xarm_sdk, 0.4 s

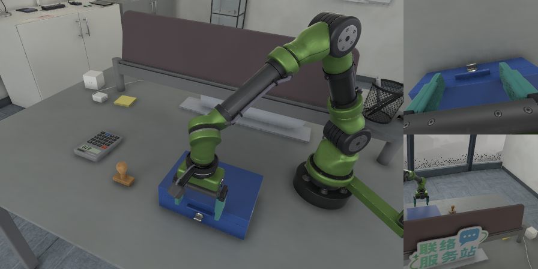R 426 3 844, 0 0 -100, 71 -71 0, 94. Camera 595 365 1348, -33 -74 -59, -93 37 6
arm.set_servo_cartesian([426.0, 2.6, 844.3, -180.0, 0.0, 45.1])
arm.set_gripper_position(850)

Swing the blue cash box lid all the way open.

arm.set_servo_cartesian([425.7, 2.3, 817.3, -180.0, -0.1, 45.1])
